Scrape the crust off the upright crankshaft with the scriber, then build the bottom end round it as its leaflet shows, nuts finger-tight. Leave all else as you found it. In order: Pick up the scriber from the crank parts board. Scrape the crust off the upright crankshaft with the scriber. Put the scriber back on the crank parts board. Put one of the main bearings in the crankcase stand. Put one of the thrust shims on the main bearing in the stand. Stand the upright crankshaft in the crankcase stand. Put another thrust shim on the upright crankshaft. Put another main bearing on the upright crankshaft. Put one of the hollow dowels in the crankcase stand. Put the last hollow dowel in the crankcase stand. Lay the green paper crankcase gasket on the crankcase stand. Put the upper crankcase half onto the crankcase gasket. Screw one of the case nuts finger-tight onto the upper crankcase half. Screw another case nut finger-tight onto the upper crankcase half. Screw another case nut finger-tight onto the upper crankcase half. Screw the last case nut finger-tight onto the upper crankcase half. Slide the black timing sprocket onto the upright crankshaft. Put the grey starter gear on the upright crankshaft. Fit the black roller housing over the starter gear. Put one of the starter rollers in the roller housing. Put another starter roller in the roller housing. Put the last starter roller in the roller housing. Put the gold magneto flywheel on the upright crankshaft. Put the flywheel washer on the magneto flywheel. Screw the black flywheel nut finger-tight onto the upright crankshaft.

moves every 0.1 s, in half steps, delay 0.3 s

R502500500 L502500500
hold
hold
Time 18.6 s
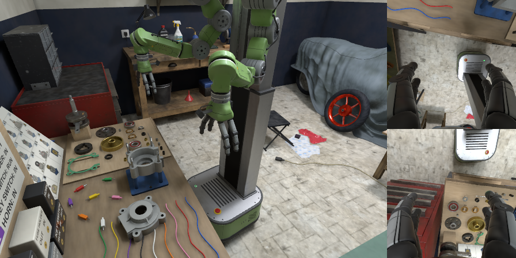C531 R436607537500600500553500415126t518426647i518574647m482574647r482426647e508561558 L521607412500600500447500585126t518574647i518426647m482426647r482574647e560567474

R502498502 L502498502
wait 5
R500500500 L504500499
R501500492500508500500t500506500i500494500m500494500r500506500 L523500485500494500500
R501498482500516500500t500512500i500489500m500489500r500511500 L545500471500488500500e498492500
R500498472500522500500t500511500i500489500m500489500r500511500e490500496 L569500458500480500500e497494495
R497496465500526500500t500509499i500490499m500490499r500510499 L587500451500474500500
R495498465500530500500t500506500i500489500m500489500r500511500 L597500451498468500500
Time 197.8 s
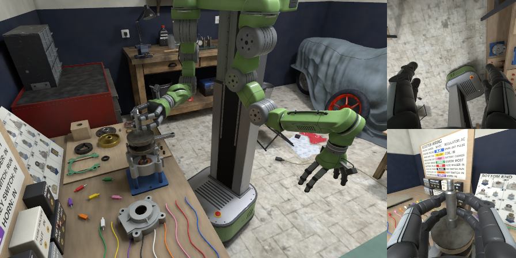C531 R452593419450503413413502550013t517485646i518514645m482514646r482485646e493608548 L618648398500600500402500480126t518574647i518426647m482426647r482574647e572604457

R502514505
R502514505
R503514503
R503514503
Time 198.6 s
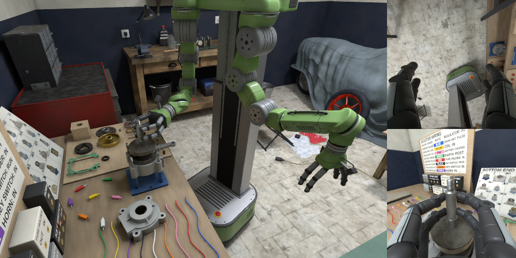C531 R452605419450503413413502550013t517485646i518514645m482514646r482485646e493611549 L618648398500600500402500480126t518574647i518426647m482426647r482574647e572604457

R502504505
R500498504
R502494505
R502490505
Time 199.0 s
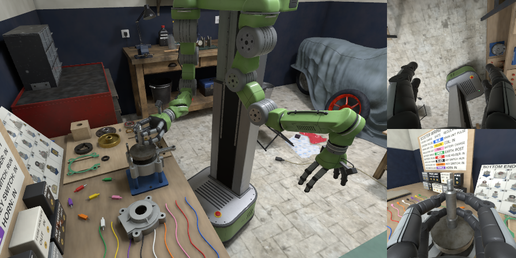C531 R452609419450503413413502550013t517485646i518514645m482514646r482485646e493612550 L618648398500600500402500480126t518574647i518426647m482426647r482574647e572604457

hold
hold
hold
hold
R501490503
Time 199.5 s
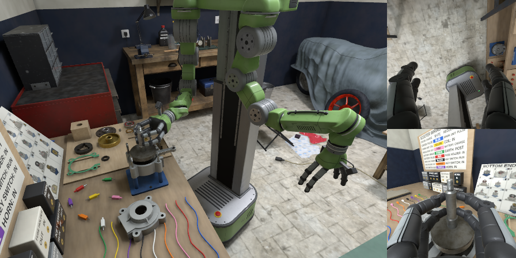C531 R452610419450503413413502550013t517485646i518514645m482514646r482485646e493613550 L618648398500600500402500480126t518574647i518426647m482426647r482574647e572604457

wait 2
R502492505
hold
R501498503t501521489i500471484m500469483r500530483
Rt500508497i500489496m500489496r500511496
R502498505t500499500i500500501m500500501r500500501
Rt500499500i500501500m500501500r500499500
Rt500499500i500501500m500501500r500499500
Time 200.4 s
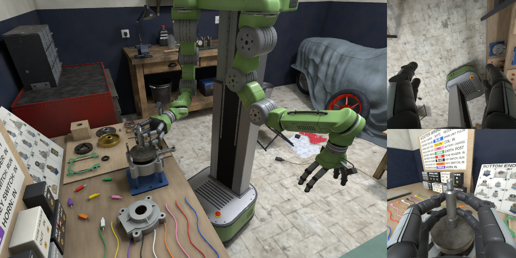C531 R452610418450502413413502550014t517485646i518514646m482515646r482485646e493613550 L618648398500600500402500480126t518574647i518426647m482426647r482574647e572604457

Rt500498500i500501499m500501499r500498499
Rt500494500i500505499m500505499r500494500
Rt501489500i500513500m500512499r500489500
Rt501489500i500514500m500513500r500488500
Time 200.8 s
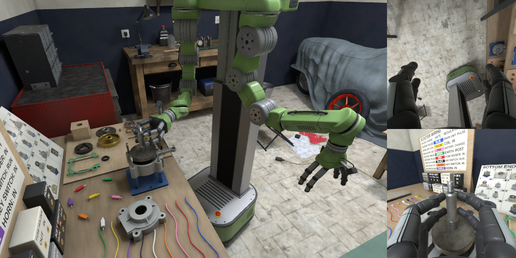C531 R452609419450502413413502550019t517482646i518517647m482518647r482483647e493613549 L618648398500600500402500480126t518574647i518426647m482426647r482574647e572604457

Rt501493500i500509500m500509500
Ri500504500
Rm500501500
R499496502
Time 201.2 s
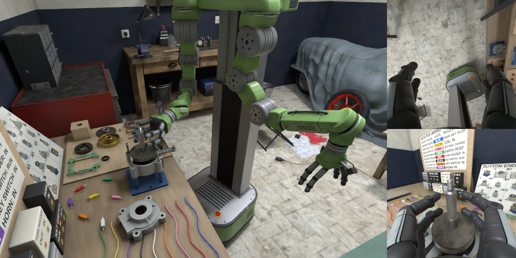C531 R452610419450502413413502550042t518471646i518529646m482529646r482472647e493613550 L618648398500600500402500480126t518574647i518426647m482426647r482574647e572604457

R499484502
R499470502
R499454504
R499438504
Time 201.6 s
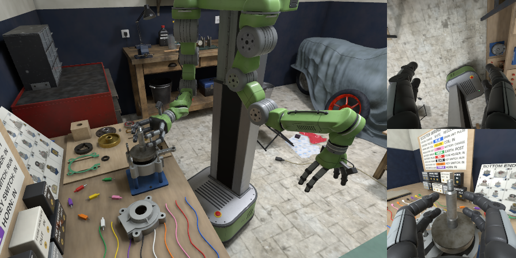C531 R452610419450503413413502550046t518469647i518531646m482531646r482469646e493613550 L618648398500600500402500480126t518574647i518426647m482426647r482574647e572604457

R499428502
R499424502
R499432502
R499448502
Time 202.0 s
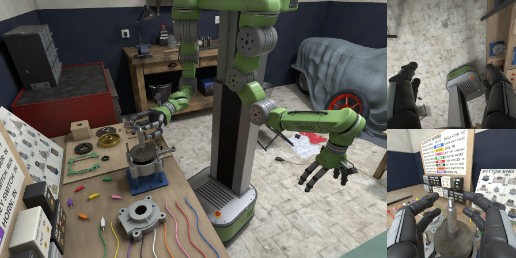C531 R452599419450503413413502550046t518469647i518531646m482531646r482469646e493610549 L618648398500600500402500480126t518574647i518426647m482426647r482574647e572604457

R499470502
hold
hold
hold
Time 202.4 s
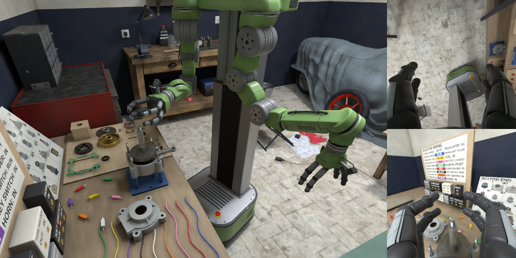C531 R452587419450503413413502550046t518469647i518531646m482531646r482469646e492606547 L618648398500600500402500480126t518574647i518426647m482426647r482574647e572604457

R499498502
R499494502e500496500 L499494502e500492500
R499484504e500486500 L499484502e500482500
R499470504e500472500 L499468502e500470500
R499456504e500462500 L499454502e500460500
R501448503e501456498 L499448502e501454498
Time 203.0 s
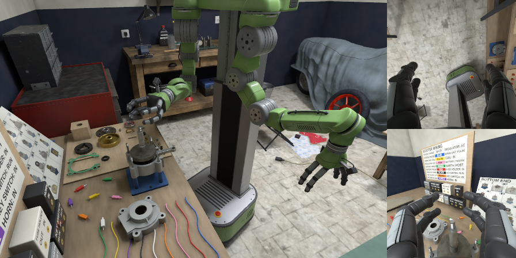C531 R452586419450503413413502550046t518469647i518531646m482531646r482469646e492605547 L618647398500600500402500480126t518574647i518426647m482426647r482574647e572604457

R501450503e500454500 L499450502e500454500
R499452502e500454500 L499454502e500454500
R499454504e500454500 L499452502e500454500
R499454504e500456500 L499454502e500454500
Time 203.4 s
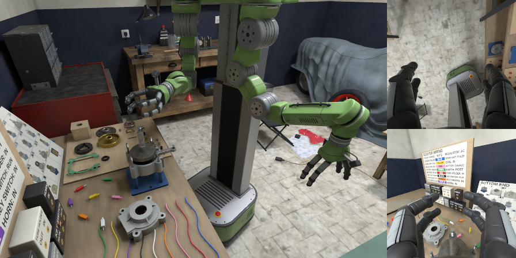C531 R452578419450503413413502550046t518469647i518531646m482531646r482469646e492598547 L618639398500600500402500480126t518574647i518426647m482426647r482574647e572596457

R499452502e500456500 L501452503e500454500
R499454502e500456500 L501456503e500456500
R499458502e500456500 L499458502e500458500
R499468504e501460503 L499466502e499462502
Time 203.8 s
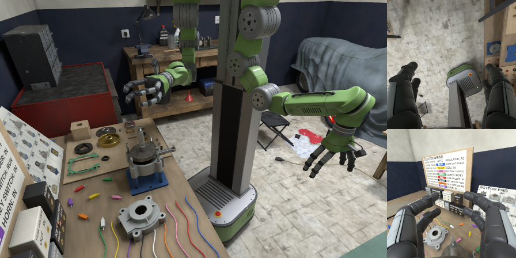C531 R452568419450503413413502550046t518469647i518531646m482531646r482469646e492589547 L618629398500600500402500480126t518574647i518426647m482426647r482574647e572586457

R499480504e501472503 L499478502e499474502
hold
hold
hold
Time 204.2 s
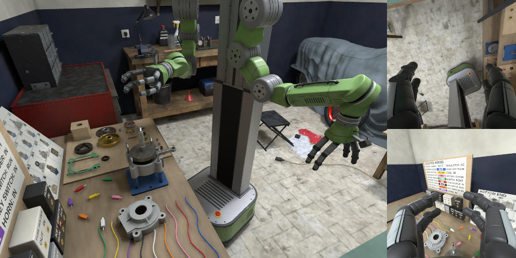C531 R452560419450503413413502550046t518469647i518531646m482531646r482469646e492580547 L618621398500600500402500480126t518574647i518426647m482426647r482574647e572578457

hold
R498498506503502499500
R489500519508512496500t500502500i500497500m500497500r500503500
R478504537514524490500t500506499i500492499m500491499r500509499
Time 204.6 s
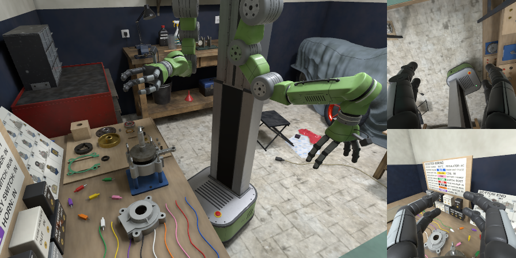C531 R452559419450503413413502550046t518469647i518531646m482531646r482469646e492578547 L618620398500600500402500480126t518574647i518426647m482426647r482574647e572576457

R470520559519536484500t501500500i500500501m500499500r500501500
R466536575522544480500t500498500r500498500
R463552582526550476500
R461558582526554471500
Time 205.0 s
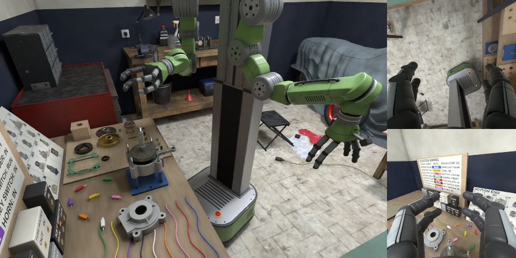C531 R450560422443509418418502557040t518472646i518528646m482528646r482472646e492577547 L618620398500600500402500480126t518574647i518426647m482426647r482574647e572576457

R462562580523558468500m500501500
R463562578519558466500i500500499
R466562575516558463500
R464562574515560461500
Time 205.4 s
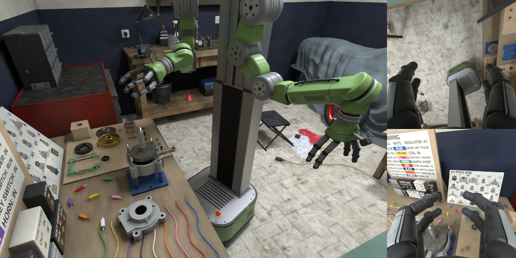C531 R442571439424532444441502581044t518470646i518530647m482529646r482471646e492575547 L618620398500600500402500480126t518574647i518426647m482426647r482574647e572576457

R465564572511560459500
R465564572505558459500
R465564572500558460500
R465564570498558459500
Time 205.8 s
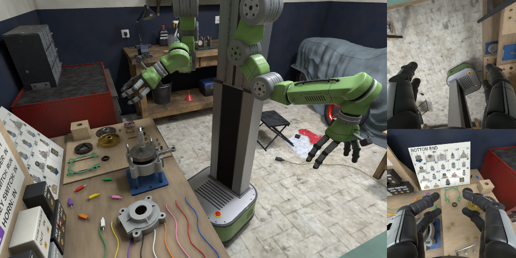C531 R434584455420557481478502598044t518470646i518530646m482530646r482471646e492572540 L618620398500600500402500480126t518574647i518426647m482426647r482574647e572576457

R467564567493554461500
R467564565490552464500
R471562562488548468500
R471558560487546472500
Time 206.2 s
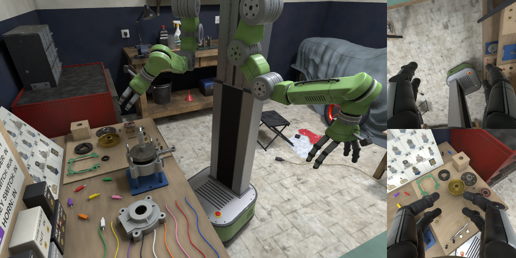C531 R428599470438578511520501598044t518470646i518530646m482530646r482471646e489570534 L618620398500600500402500480126t518574647i518426647m482426647r482574647e572576457

R475558557484544475500
R475558555482540479500
R476558553482538480500
R479560552481536482500
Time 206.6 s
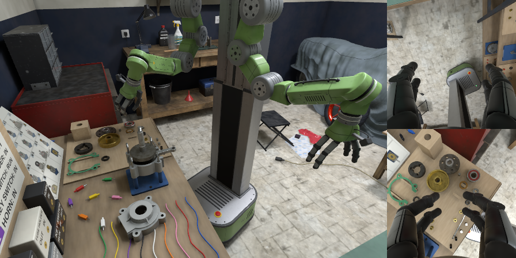C531 R422612483465591522553500585044t518470646i518530646m482530646r482471646e485572533 L618620398500600500402500480126t518574647i518426647m482426647r482574647e572576457

R480562548480536484500
R481564546482534485500
R483568541481534487500
R485570535480532490500
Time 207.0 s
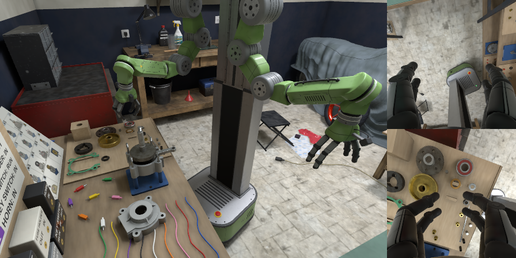C531 R417627495487598515577500564044t518470646i518530646m482530646r482471646e482578536 L618620398500600500402500480126t518574647i518426647m482426647r482574647e572576457

R491562524485524494500
R494548515491516497500
R500528506494508498500
hold
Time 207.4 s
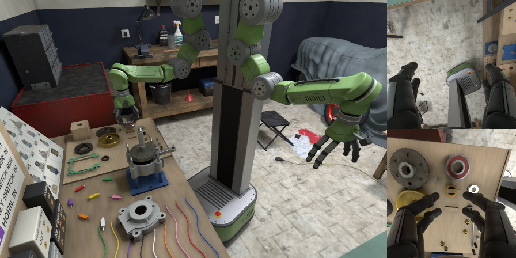C531 R414640501498600505589499546044t518470646i518530646m482530646r482471646e481581538 L618620398500600500402500480126t518574647i518426647m482426647r482574647e572576457

R501500503499500502500
hold
hold
R499498502
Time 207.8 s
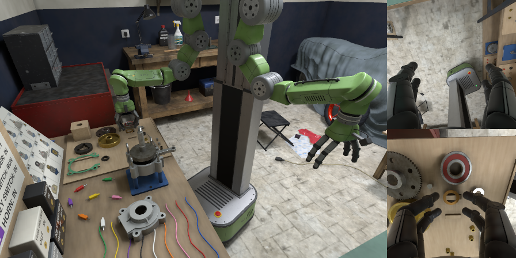C531 R414647503501600500592499539044t518470646i518530646m482530646r482471646e481583539 L618620398500600500402500480126t518574647i518426647m482426647r482574647e572576457

hold
R498500499
R498502499
hold
hold
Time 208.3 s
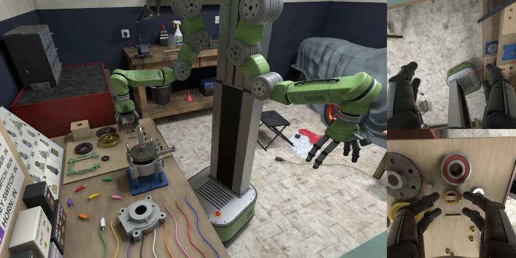C531 R414646503500600500592500539044t518470646i518530646m482530646r482471646e482583539 L618620398500600500402500480126t518574647i518426647m482426647r482574647e572576457

hold
R501512503
R501524503
R501528503
R501520503
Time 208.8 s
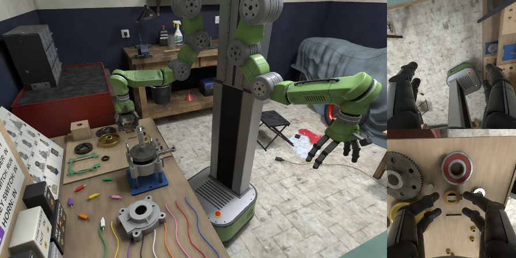C531 R413647503500600500592500539044t518470646i518530646m482530646r482471646e481583539 L618620398500600500402500480126t518574647i518426647m482426647r482574647e572576457

R501510503
hold
R499500502
hold
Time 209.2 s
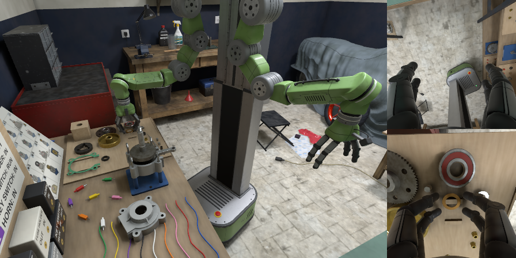C531 R413652503500600500592500539044t518470646i518530646m482530646r482471646e481584539 L618620398500600500402500480126t518574647i518426647m482426647r482574647e572576457

Rt500502500i500498500m500498500r500502500
Rt500504500i500496500m500495500r500504500
Rt500504500i500496500
Rt500504500i500496500m500496500r500504500
Rt500504500i500496500m500496500r500504500
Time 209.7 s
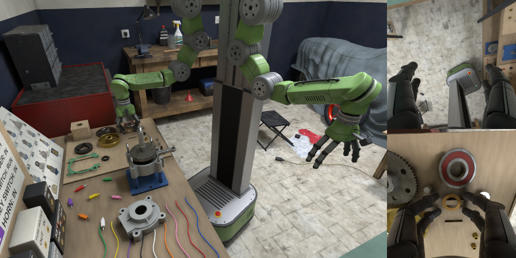C531 R413652503500600500592500539044t518470646i518530646m482529646r482471646e481584539 L618620398500600500402500480126t518574647i518426647m482426647r482574647e572576457

Rt500504500i500496500m500496500r500504500
Rt500504500i500496500m500496500r500504500
Rt500504500i500496500m500496500r500504500
Rt500504500i500496500m500496500r500504500
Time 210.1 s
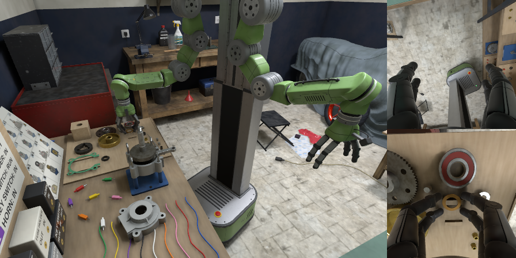C531 R413652503500600500592500539033t518476646i518525646m482524646r482476646e481584539 L618620398500600500402500480126t518574647i518426647m482426647r482574647e572576457

Rt500504500i500496500m500496500r500504500
Rt500504500i500496500m500496500r500504500
Rt500504500i500496500m500496500r500504500
Rt500499500i500496500m500501500r500504500
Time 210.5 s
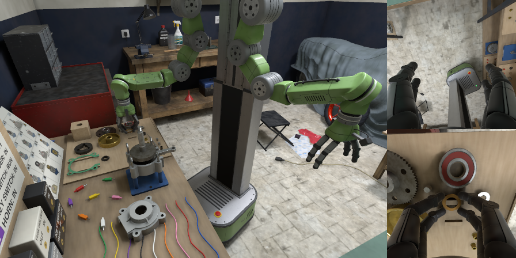C531 R413652503500600500592500539023t518481646i518520646m482519646r482481646e481584539 L618620398500600500402500480126t518574647i518426647m482426647r482574647e572576457

Rt501500500i500499500m500499500r500501500
Rt500504499i500495498m500494498r500505498
Rt500507498i500493497m500491497r500507497
Rt500505498
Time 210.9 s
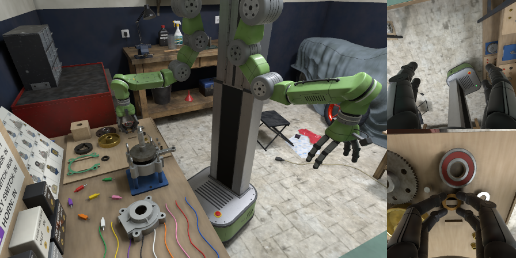C531 R413652503500600500592500539017t518484647i518516646m482517647r482484646e481584539 L618620398500600500402500480126t518574647i518426647m482426647r482574647e572576457

Rt500504499i500494498m500493498r500506498
hold
hold
hold
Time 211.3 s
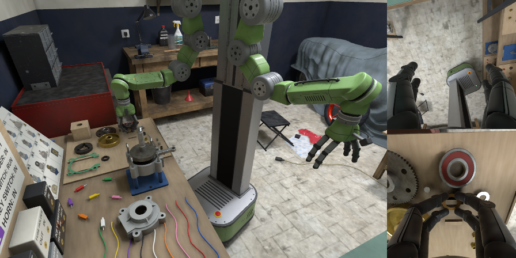C531 R413652503500600500592500539009t519489645i518513645m482513645r482487645e481584539 L618620398500600500402500480126t518574647i518426647m482426647r482574647e572576457

R501492503
R501482503
R500468500
R500464500
R499474502
hold
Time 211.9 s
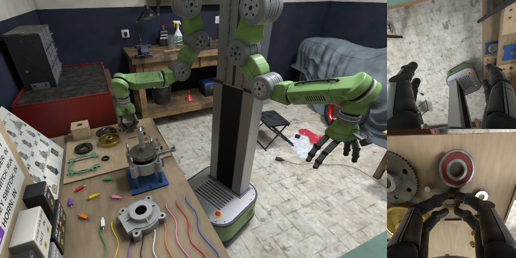C531 R413650503500600500592500539009t519488646i518513645m482512645r482486646e482584539 L618620398500600500402500480126t518574647i518426647m482426647r482574647e572576457

R499498502
hold
R503498499
R514486486
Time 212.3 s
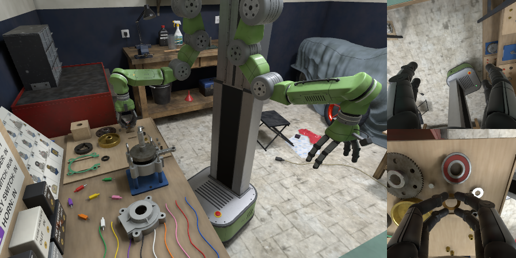C531 R413645503500600500592500539009t519488646i518513645m482512645r482486646e482583539 L618620398500600500402500480126t518574647i518426647m482426647r482574647e572576457

R524472469
R534458449
R539450435
R539440425
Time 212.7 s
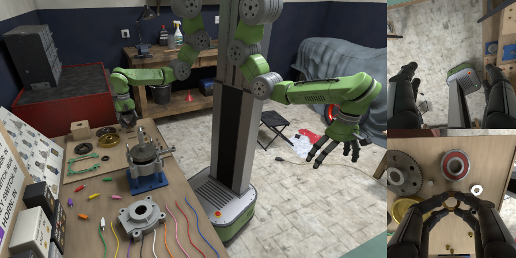C531 R415643501500600500592500539009t519488646i518513645m482512645r482486646e482583539 L618620398500600500402500480126t518574647i518426647m482426647r482574647e572576457

R538438420
R536436420
R536438420
R536438420
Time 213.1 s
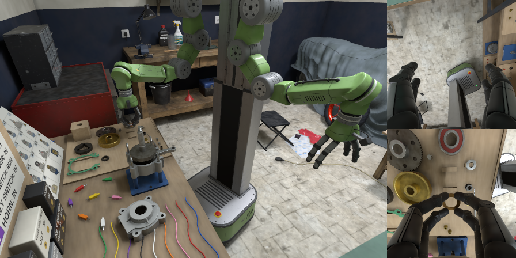C531 R423632487499600500592501539009t519488646i518513645m482512645r482486646e482581536 L618620398500600500402500480126t518574647i518426647m482426647r482574647e572576457

R534438419
R534438419
R535438417
R535438417
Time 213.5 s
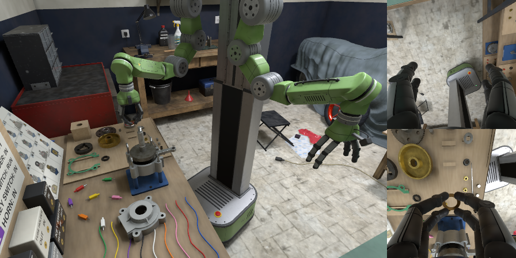C531 R430620469500600500592500539009t519488646i518513645m482512645r482486646e478576528 L618620398500600500402500480126t518574647i518426647m482426647r482574647e572576457

R535438417e490446441 Le500502500
R535440417e493438440 Le500504500
R535442417
R536446415
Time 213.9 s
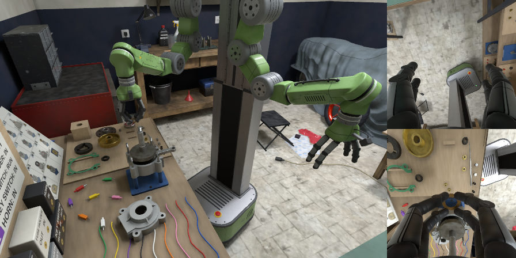C531 R438607451500600500592500539009t519488646i518513645m482512645r482486646e475569516 L618620398500600500402500480126t518574647i518426647m482426647r482574647e572576457

R536448415
R534458419
R532470426
R524494447
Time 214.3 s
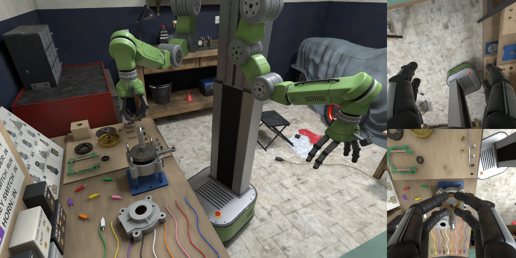C531 R445595433500600501592500539009t519488646i518513645m482512645r482486646e474557503 L618620398500600500402500480126t518574647i518426647m482426647r482574647e572577457

R515514471
R507518492
hold
R499500504
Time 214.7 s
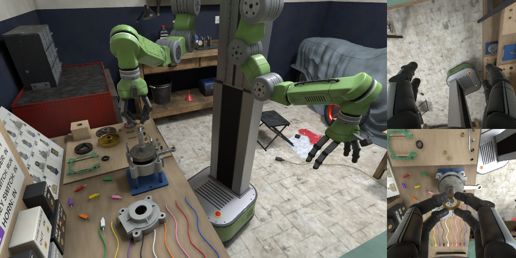C531 R451592419500600501592499539009t519488646i518513645m482512645r482486646e474550490 L618620398500600500402500480126t518574647i518426647m482426647r482574647e572577457

hold
hold
R499508502
R499518504
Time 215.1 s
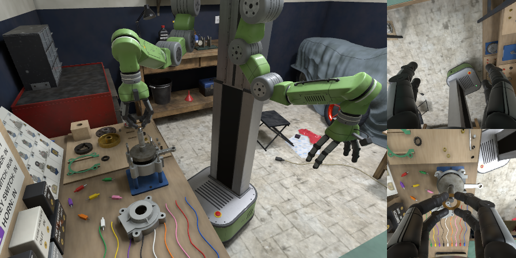C531 R452593418500600500592500539009t519488646i518513645m482512645r482486646e474552489 L618620398500600500402500480126t518574647i518426647m482426647r482574647e572577457

R500528504
R500534504
R500540504
R499542504
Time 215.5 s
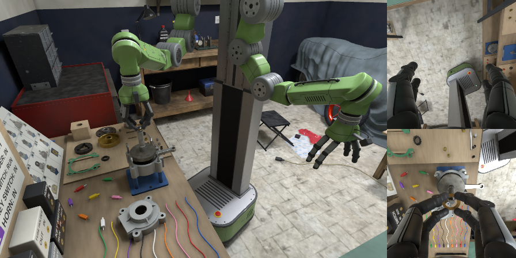C531 R452596418500600500592500539009t519488646i518513645m482512645r482486646e474553489 L618620398500600500402500480126t518574647i518426647m482426647r482574647e572577457

R501542503
R501542503
R501542503
R499540504
